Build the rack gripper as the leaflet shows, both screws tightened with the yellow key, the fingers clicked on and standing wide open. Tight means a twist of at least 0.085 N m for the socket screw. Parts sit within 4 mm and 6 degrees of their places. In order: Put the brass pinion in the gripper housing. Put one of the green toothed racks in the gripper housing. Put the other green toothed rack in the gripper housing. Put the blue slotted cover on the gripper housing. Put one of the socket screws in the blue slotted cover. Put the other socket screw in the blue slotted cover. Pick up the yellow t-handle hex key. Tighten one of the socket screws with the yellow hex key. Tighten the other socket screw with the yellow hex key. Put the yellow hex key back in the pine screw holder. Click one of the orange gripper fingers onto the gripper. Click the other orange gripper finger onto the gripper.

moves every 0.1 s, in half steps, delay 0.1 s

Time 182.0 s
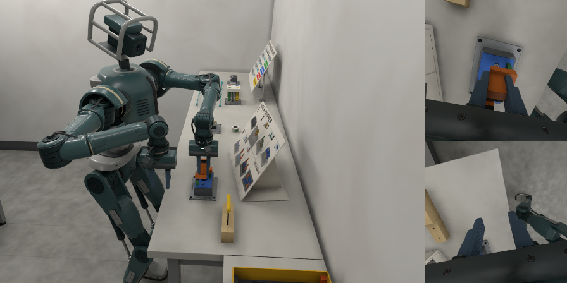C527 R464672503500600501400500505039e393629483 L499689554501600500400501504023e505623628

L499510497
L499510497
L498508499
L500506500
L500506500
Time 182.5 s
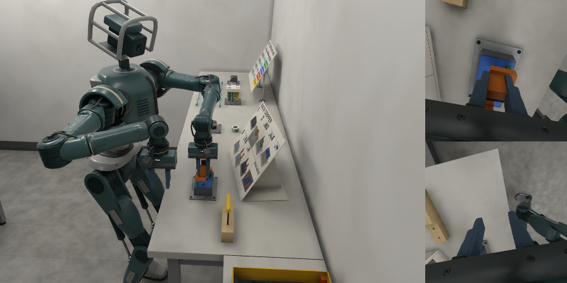C527 R464672503500600501400500505039e393629483 L498691553501600499400501505023e505625627

L500506500
L500506500
L500506500
L500506500
L500506500
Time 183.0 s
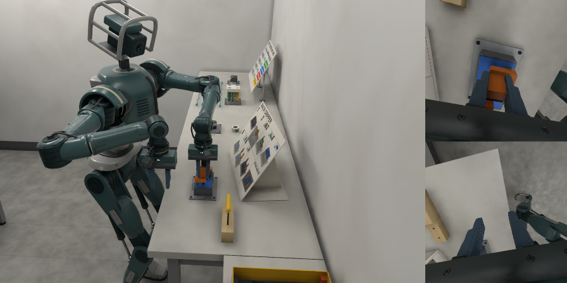C527 R464672503500600501400500505039e393629483 L499693553501600499400501505023e505626627

L501508498
L501508498
L500508500
L500508500
L500508500
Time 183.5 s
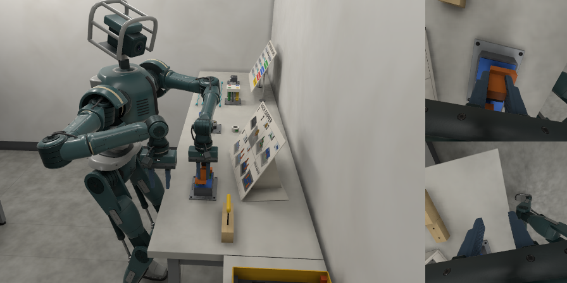C527 R464672503500600501400500505039e393629483 L499695553501600499400501505023e505627627

L500510500
L500508500
L500500500500500500500
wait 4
L500498500
L500496500
hold
hold
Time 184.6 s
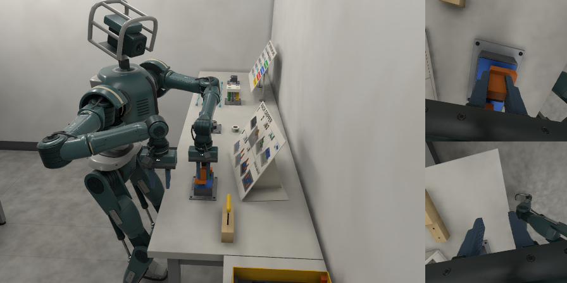C527 R464672503500600501400500505039e393629483 L499695553501600500400501505023e505627627

hold
L500496500500500500516
hold
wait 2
L500494500
L500482500
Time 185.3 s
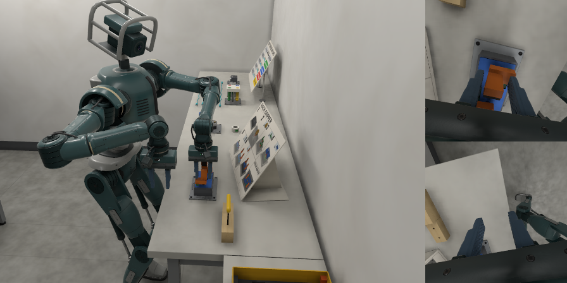C527 R464672503500600501400500505039e393629483 L499694553501600500400501505039e505626627

L500464500
L500444500
L502426504
L501412513
L502412520
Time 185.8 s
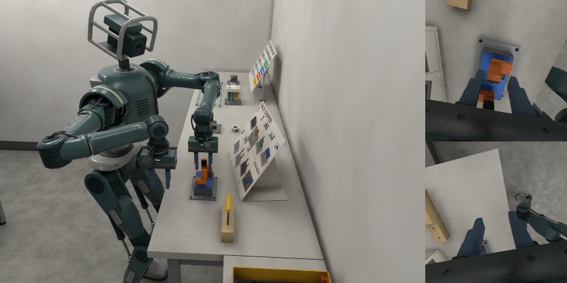C527 R464672503500600501400500505039e393629483 L499682553501600500400501505039e505620628

L505426522
L506444520
L504464517
L501480510
L500492504
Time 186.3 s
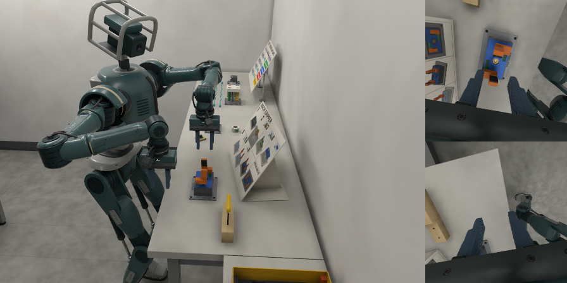C527 R464672503500600501400500505039e393629483 L500664559501600499400501505039e506611634

hold
hold
hold
hold
hold
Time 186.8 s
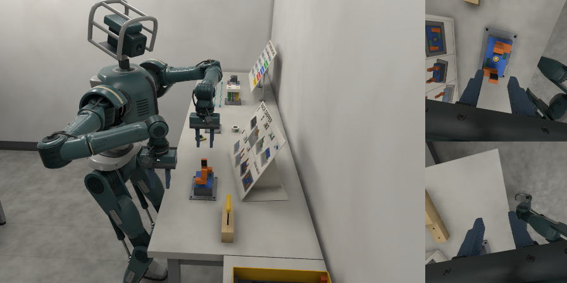C527 R464672503500600501400500505039e393629483 L500663559501600500400501505039e506610634

hold
hold
hold
hold
hold
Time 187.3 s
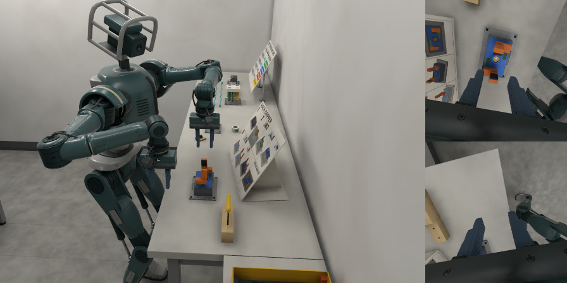C527 R464672503500600501400500505039e393629483 L500663559501600500400501505039e506610634

done
